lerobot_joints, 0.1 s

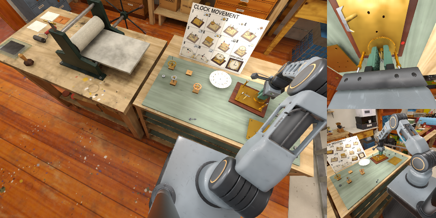R joints 16 50 82 0 47 75, 577 -145 71, 1 0 -100, 100 -2 1, 13. Torso joints 522. Base. Camera -3 191 729, 40 17 -90, 39 -92 0
{"j1.pos": 15.6, "j2.pos": 50.1, "j3.pos": 82.4, "j4.pos": 0.1, "j5.pos": 47.1, "j6.pos": 75.3, "grip.pos": 14, "t1.pos": 522.4, "forward.pos": 0.0, "left.pos": 0.0, "turn_left.pos": 0.0}

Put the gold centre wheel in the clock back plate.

{"j1.pos": 15.7, "j2.pos": 49.6, "j3.pos": 82.6, "j4.pos": 0.1, "j5.pos": 47.4, "j6.pos": 75.3, "grip.pos": 22, "t1.pos": 522.5, "forward.pos": 0.0, "left.pos": 0.0, "turn_left.pos": 0.0}
